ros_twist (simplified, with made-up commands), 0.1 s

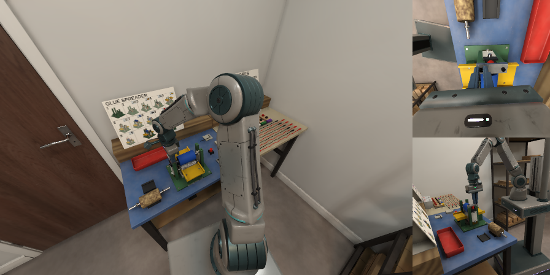R 490 132 991, 0 0 -100, 96 26 0, 8. Base. Camera 2 122 1542, 71 -25 -66, -33 -94 0

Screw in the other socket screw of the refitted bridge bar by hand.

twist: {linear: {x: 0.000, y: 0.000, z: 0.000}, angular: {x: 0.02, y: 0.01, z: -2.26}}
gripper: {position: 0.000}
cmd_vel: {linear: {x: 0.000, y: 0.000}, angular: {z: 0.00}}
